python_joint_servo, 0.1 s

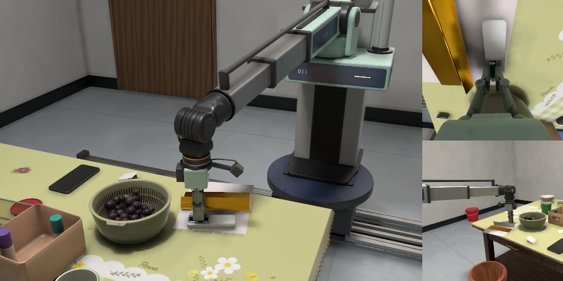R joints 10 83 201 188 0 -83 61, 879 -146 33, 0 0 -100, 94 33 0, 9. Torso joints 405. Camera 1691 247 637, -83 -36 -42, -39 92 -2
arm.servo_j([0.174, 1.448, 0.201, 0.188, -0.002, -1.452, 1.062])
arm.gripper.move(0.009)
torso.move(0.405)

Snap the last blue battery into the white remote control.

arm.servo_j([0.173, 1.445, 0.201, 0.189, -0.002, -1.450, 1.062])
arm.gripper.move(0.006)
